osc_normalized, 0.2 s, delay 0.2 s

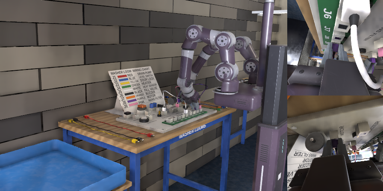R 487 -33 43, 1 66 -75, -100 0 -1, 17. L 291 92 44, 1 -64 -77, 100 1 1, 17. Base. Camera -636 1673 479, 63 -75 -20, -76 -65 1

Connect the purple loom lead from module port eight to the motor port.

[0.006, -0.005, 0.033, 0.003, -0.003, 0.000, 1.00, 0.003, 0.002, 0.025, 0.000, 0.000, 0.000, 1.00, 0.000, 0.000, 0.000]
